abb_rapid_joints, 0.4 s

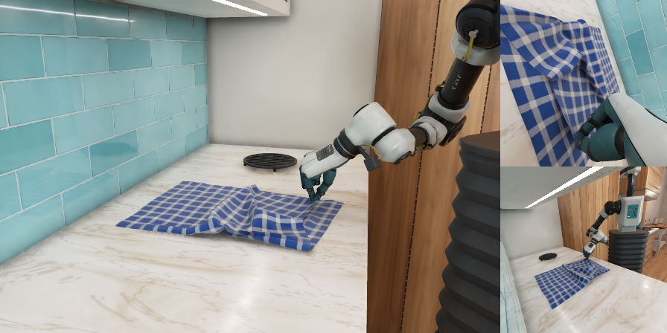R joints -35 33 134 -15 -85 42, 234 -412 38, -21 -35 -91, 88 -47 -2, 0, tips 13 41 124, 17 50 125, 6 45 63, -10 43 56, -22 42 51. Torso joints 459. Camera 825 321 376, -47 -84 -27, -87 49 0
MoveAbsJ [-34.9,32.8,133.7,-15.4,-85.4,42.1], vmax, fine, tool0;
g_MoveTo 0.0;
Set_thumb [13.3,41.4,124.4];
Set_index [16.8,50.0,125.2];
Set_middle [6.1,44.9,62.5];
Set_ring [-10.0,43.4,55.7];
Set_little [-21.8,41.9,50.7];
Set_torso [459.3];

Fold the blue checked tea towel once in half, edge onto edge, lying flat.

MoveAbsJ [-40.0,31.7,134.1,-21.8,-82.5,46.1], vmax, fine, tool0;
Set_thumb [18.2,67.8,111.9];
Set_index [21.5,24.6,112.6];
Set_middle [6.1,44.9,62.9];
Set_ring [-10.4,43.0,55.7];
Set_little [-21.4,41.9,50.6];
